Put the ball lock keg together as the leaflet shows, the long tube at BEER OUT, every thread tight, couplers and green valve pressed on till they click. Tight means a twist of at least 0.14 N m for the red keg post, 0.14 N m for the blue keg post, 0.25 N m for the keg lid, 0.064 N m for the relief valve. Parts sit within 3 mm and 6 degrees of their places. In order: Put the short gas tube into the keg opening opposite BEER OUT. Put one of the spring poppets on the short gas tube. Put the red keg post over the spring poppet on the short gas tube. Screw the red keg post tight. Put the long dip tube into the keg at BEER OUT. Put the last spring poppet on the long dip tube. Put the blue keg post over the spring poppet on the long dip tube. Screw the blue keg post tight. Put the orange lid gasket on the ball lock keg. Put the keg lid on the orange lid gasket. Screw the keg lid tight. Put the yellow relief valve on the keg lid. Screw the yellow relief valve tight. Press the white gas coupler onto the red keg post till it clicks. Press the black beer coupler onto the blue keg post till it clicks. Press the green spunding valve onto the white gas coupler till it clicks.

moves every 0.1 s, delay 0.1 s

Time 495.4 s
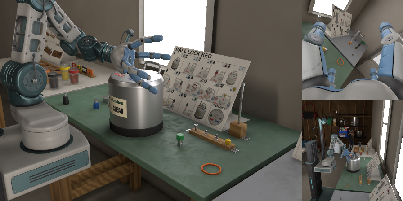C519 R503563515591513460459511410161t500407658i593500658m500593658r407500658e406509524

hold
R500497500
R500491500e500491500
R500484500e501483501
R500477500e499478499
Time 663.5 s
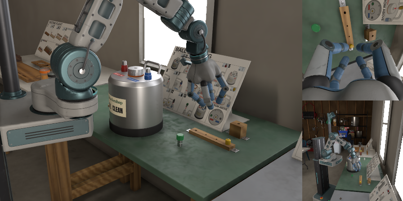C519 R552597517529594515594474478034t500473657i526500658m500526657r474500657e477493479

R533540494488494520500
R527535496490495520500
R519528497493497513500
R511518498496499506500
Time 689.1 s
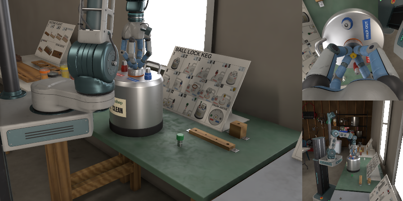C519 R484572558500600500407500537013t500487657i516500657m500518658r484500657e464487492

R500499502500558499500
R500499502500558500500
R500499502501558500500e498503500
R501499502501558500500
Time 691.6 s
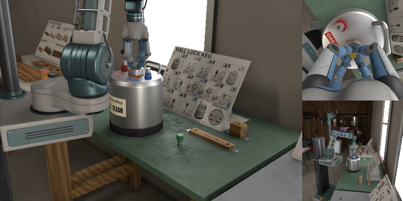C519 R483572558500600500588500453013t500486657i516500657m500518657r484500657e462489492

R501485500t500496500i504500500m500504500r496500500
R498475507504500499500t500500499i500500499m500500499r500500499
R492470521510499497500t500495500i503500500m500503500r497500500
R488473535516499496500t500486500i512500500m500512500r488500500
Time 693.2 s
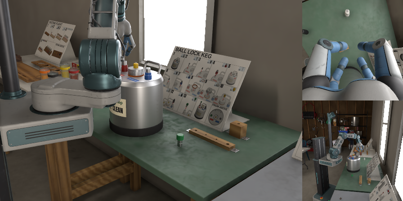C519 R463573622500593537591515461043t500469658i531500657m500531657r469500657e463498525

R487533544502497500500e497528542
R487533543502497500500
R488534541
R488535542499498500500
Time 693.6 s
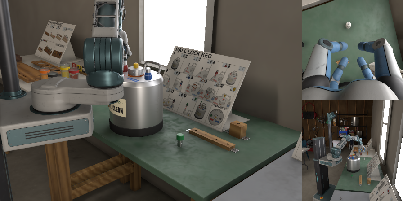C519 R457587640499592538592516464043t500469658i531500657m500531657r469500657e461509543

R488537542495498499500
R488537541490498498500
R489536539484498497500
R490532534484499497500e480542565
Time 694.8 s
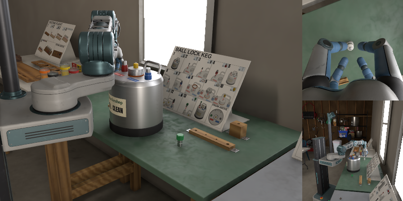C519 R448613668502599512593503464043t500469658i531500657m500531657r469500657e450537588

hold
R499505499
R498512498
R498520497
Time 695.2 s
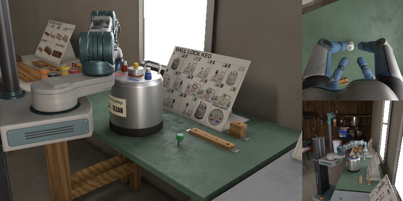C519 R448614667501599512593503464043t500469658i531500657m500531657r469500657e450537588

R498526496t500505500i496500500m500495500r504500500
R499526498
R500522499t500505500i496500500m500495500
R500516500t500505500i496500500m500495500r504500500
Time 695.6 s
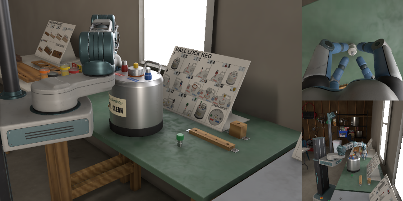C519 R447625666502599512593503464035t500473658i528500657m500527658r472500657e450541589

R500511499t500505500i496500500m500495500r504500500
R500505500t500505500i496500500m500495500r504500500
Rt500505500i495500500m500495500r504500500
R500500500t500505500i496500500m500495500r504500500
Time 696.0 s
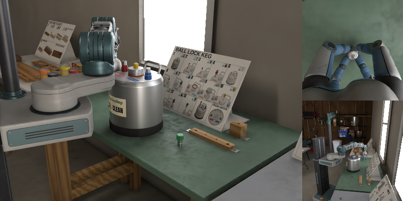C519 R447629666501599512593503464024t500479658i524500657m500522658r476500657e450544589

Rt500505500i495500500m500495500r504500500
Rt500500499i500500501m500500499r504500500
Ri501500500m500500499r504500500
Rr504500500
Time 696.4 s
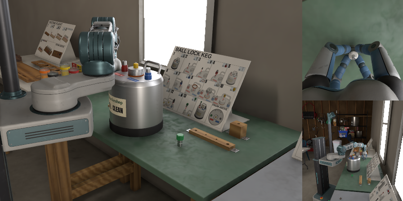C519 R447628666501599512593503464022t500480658i522500658m500521658r481500657e450544589

Rt500504498i493500497m500494497r503500498
Rt500510496i483500493m500485493r511500494
Rt500515493i476500488m500478489r518500489
Rr519500489
Ri477500488m500479489
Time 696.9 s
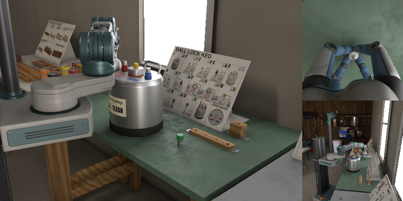C519 R447629666501599512593503464018t500482657i520500658m500519657r483500656e450544589

Rt500514493i477500487m500478488
R500498500i476500487r519500489
R500491497501500500500m500477488r520500489e502496495
R501483493503500500500i475500486m500477487
R504473484510500500500t500515492m500476487r521500488e511468466
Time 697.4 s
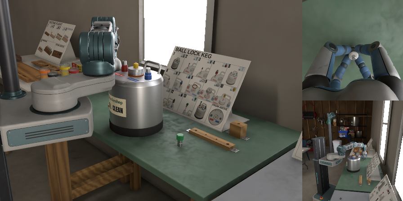C519 R447627666502599512593503464018t500482657i520500657m500519657r483500656e450543588

R505465474518500500500t500516492i474500485m501475486e514454445
R506460466522501501500t500517491i471500483m501473484r524500486
R505460463522500502500t500518491i470500482m501472484r524500485
R505462463515500502500t500518490m501472483r525500484
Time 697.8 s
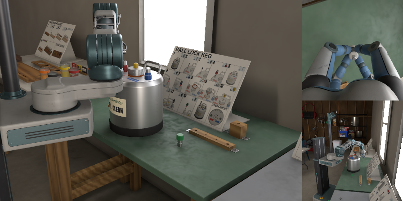C519 R450613657502594535593511465017t500483656i520500657m500519657r484500656e455527567

R506462462505501501500m501472483r525500485
R507463463498501500500
R507464463496501500500
R509465461495501501500
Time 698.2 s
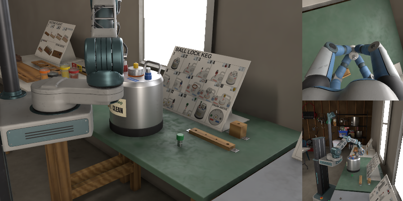C519 R452597642501588547593517466017t500483656i520500657m500519657r484500656e458512544

R510466460495501501500
R510468460494502500500i469500481m501472483
R509469459494502500500m501472483
R510470458494501500500m501472483
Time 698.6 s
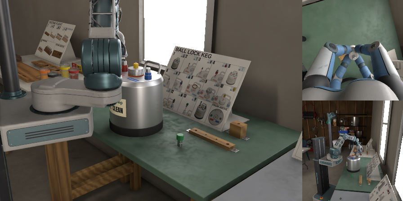C519 R456583625501591542592516464017t500483656i520500657m500519657r484500656e460501529

R512471457495501500500m501472483
R512473456495502500500m501472483
R512475455495502500500m501472483
R513477454492501500500m502472483
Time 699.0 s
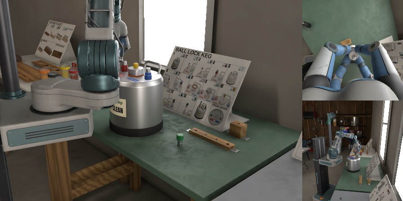C519 R460572609502593538591514461017t500483656i520500657m500519657r484500656e461492512

R514479454487501500500m502472483e500495476
R515482456481501501500m502472483
R515486458476501502500m502472483
R514491465479501503500m502472483
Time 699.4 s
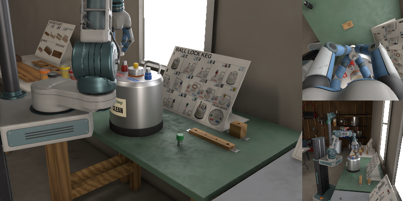C519 R467561586503598522590507457017t500483656i520500657m500519657r484500656e461489500

R511495473486500502500t500517491m502472483
R507497481492500501500m502472483
R504499489m502472483
R502500496m502472483
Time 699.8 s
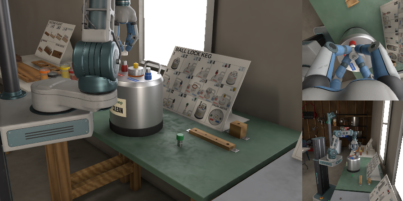C519 R471559573500600501590501456017t500483656i520500657m500519657r484500656e463489501

Rm502472483
Rm502472483r524500485
Rm502472483
Rt501517491m503472483
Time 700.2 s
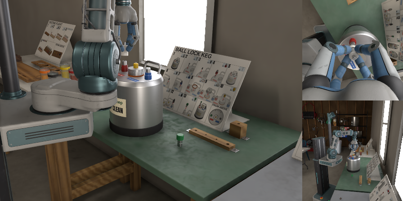C519 R472559572500600500590500456017t500483656i520500657m500519657r484500656e463489500

R499504499502500499500t501517491m503472483
R499509499506500498500t501517491m503472483
R499513498507500497500t501517491m503472483
R499514497507500498500t501517491m503472483
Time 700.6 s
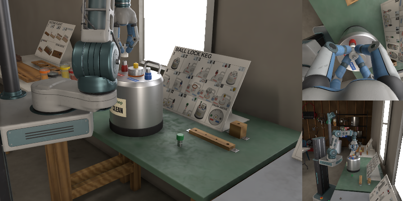C519 R472561572501600504590501456017t500483656i520500657m500519657r484500656e462488498

R499513499t501517491i469500480m503472483
R500511499502500499500t501517491m503472483
R500509500t501517491m503472483
R500508500500500500500t501517491m503472483
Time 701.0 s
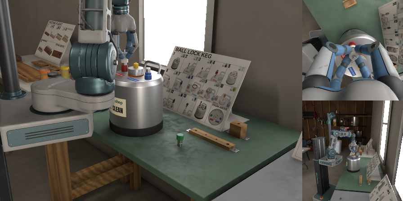C519 R471566572504599510590501456017t500483656i520500657m500519657r484500656e461488495

R500506500t501517491m503472483
R500506500t501517491m503472483
R500504500t501517491m503472483
R500501500t501517491m503472482
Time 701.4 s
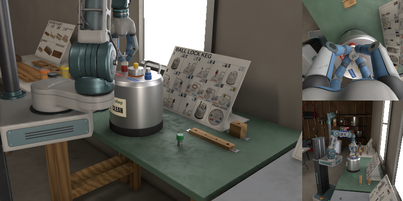C519 R471568572504599511590501456017t500483656i520500657m500519657r484500656e461488495

R500500500t501517491m503472482
R500498500t501517491m503472482
R500497500t501517491m503472483
Rt501517491m504472483
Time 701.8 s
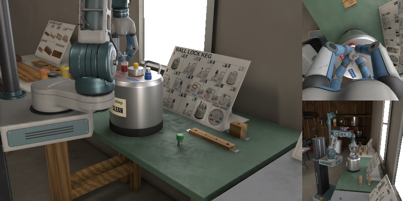C519 R471568572504599510590501456017t500483656i520500657m500519657r484500656e461488495

Rt501517491m504472483
Rt501517491i468500480m504472483
Rt501514493i472500484m503475486r520500488
R500498500t500506497i488500494m501489495r509500496
Rt500499500i501500500m500501500r499500500
Rt500497500i503500500m500503500r497500500
R500498500t500496500i504500500m500504500r496500500
R500491500t500491500i507500499m500508499r491500500
R500482500t500495501i503500500m500504500r494500501
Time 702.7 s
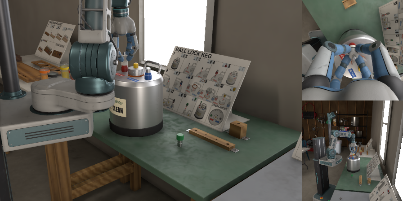C519 R471568572504599510590501456024t500479657i523500658m500522657r481500656e461488495

R493472504503499500500t500492501i506500500m500507500r490500501
R484466509507497499500
R471471516514495499500t500496500
R462483522519493501500m500502500
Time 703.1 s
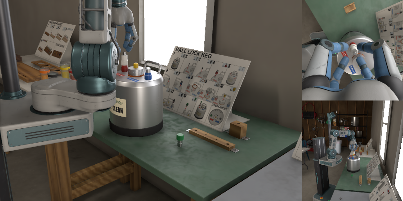C519 R468557574504599515591503458039t500471658i529500658m500529657r471500657e461487492

R458497525517492502500
R457508527511491502500e503498507
R458518528505490502500
R460523528501490502500
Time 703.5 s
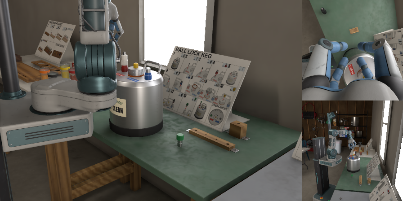C519 R451554584499593537595513470042t500469658i531500658m500531657r469500657e460486489

R462527525499490502500
R463530524498490501500
R465533524498490500500
R466534524499489500500
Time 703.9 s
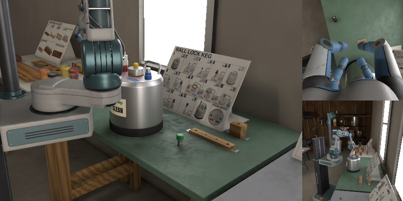C519 R434565595492593535598514484043t500469658i531500658m500531657r469500657e458487504

R467536522500489500500
R469537521500490500500
R470539521500491500500
R470540521501491500500
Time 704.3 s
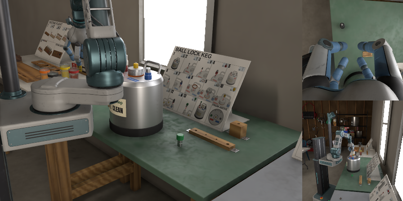C519 R421578603488594533599514497043t500469658i531500658m500531657r469500657e453492521

R471541520497491498500
R472540520491492495500
R473540521485493492500
R475538519481494489500e467538563
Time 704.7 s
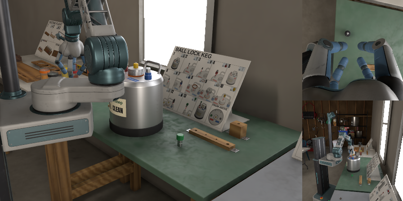C519 R407596613487596524599510511043t500469658i531500658m500531657r469500657e444501539

R480532515484495491500e471537552
R485524511490497494500
R492515506495498497500
R495509503
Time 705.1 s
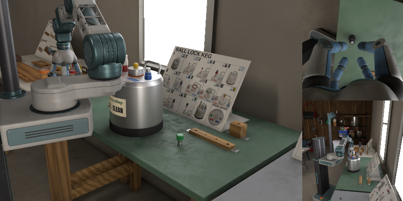C519 R398610619499600501599501517043t500469658i531500658m500531657r469500657e432516561

R498504501
hold
hold
hold
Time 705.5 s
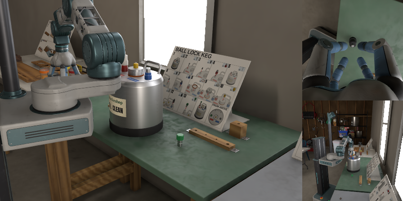C519 R397613620500600500598500518043t500469658i531500658m500531657r469500657e431518563

R500506500
R500513500
R500520500
R499524500t500505500i494500500m500495500r505500500
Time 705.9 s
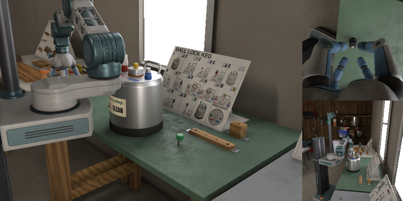C519 R397615620500600500598500518043t500469658i531500658m500531657r469500657e430519564

R499524501
R499522501t500505500i494500500r505500500
R500517500t500505500i494500500m500495500r505500500
R500512500t500505500i494500500m500495500r505500500
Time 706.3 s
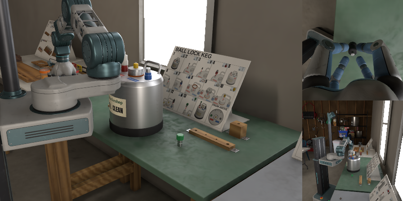C519 R397625620500600499598500518034t500474658i526500658m500527657r473500657e429524567

R500506500t500505500i494500500r505500500
Rt500505500i494500500m500495500r505500500
Rt500505500i494500500m500495500r505500500
Rt500501500i499500499m500495500r502500500
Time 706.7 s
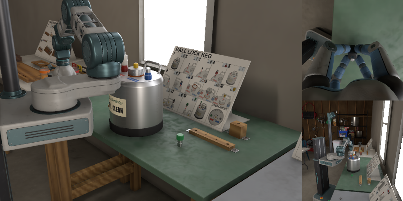C519 R397629620500600500598500517024t500479658i520500658m500522657r478500657e428525568

Rt500504498i493500497m500495498r506500498
Rt500512494i482500490m500484491r517500491
Rt500519490i472500483m500474484r527500484
Rt500520488i469500480m500472482r529500481
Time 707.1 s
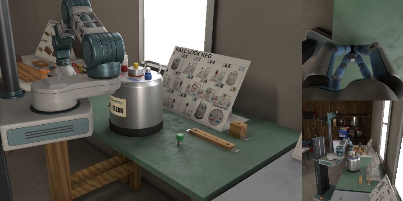C519 R397629620500600500598500518019t500481658i518500658m500519658r480500658e428525567

R501498499t500519489i470500481r529500482
R502491496501501501500
R505482491503502502500
R513473481510504506500
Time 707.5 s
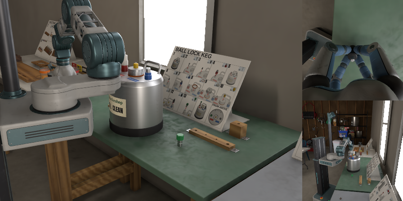C519 R397627619499600500599500517017t500482657i517500657m500519657r481500657e429524566

R519467471516506510500
R524463465518508512500
R525464464516509511500
R525466466508510508500
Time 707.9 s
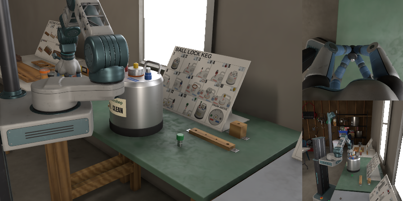C519 R404614609488597521599510510017t500482657i517500657m500519657r481500657e440509544

R526467466501510504500e522467460
R528468467497511502500
R530469468496511502500
R531469467496512501500e520480460
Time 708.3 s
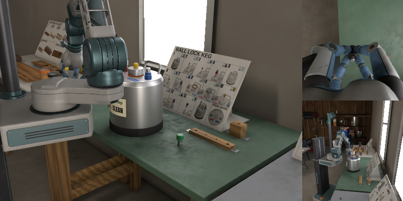C519 R415600595484594530598518496017t500482657i517500657m500519657r481500657e450494523

R532470467496513501500
R533472470496513501500
R534471469496513501500
R535472469497513501500
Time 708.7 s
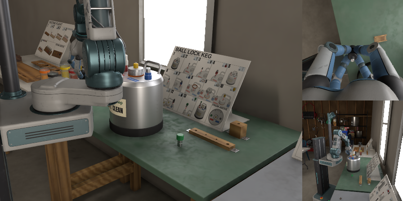C519 R429587582486595530595521477017t500482657i517500657m500519657r481500657e458487504

R536474470497513500500
R537475470497513500500
R539475471498513499500
R541477472498513499500
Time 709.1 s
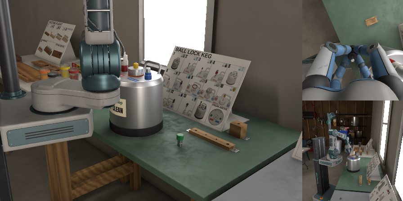C519 R444575568491595530589521459017t500482657i517500657m500519657r481500657e462485484

R542478473499513498500
R544480474499513497500
R545481475498512497500
R547483477494511497500
